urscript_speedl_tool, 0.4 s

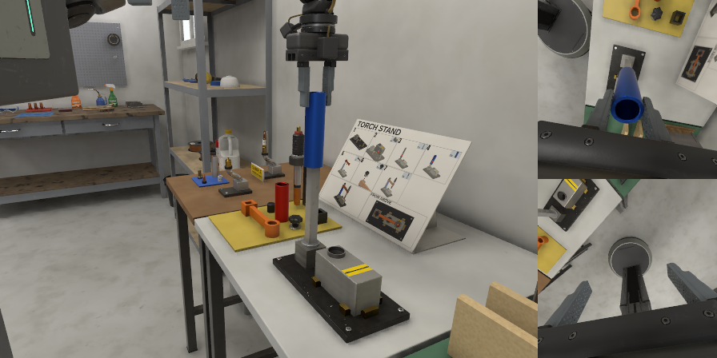R -114 -65 428, 0 100 0, -9 0 -100, 110. L 92 67 726, 0 100 0, 91 0 42, 40. Camera 432, 0 30 95, 100 0 0

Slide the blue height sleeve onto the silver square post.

speedl(in_tool([0.000, 0.000, 0.000, 0.00, 0.00, 0.00]), a=5) # right
rq_move(0) # right
speedl(in_tool([0.001, -0.001, 0.021, 0.00, 0.00, 0.00]), a=5) # left
rq_move(255) # left
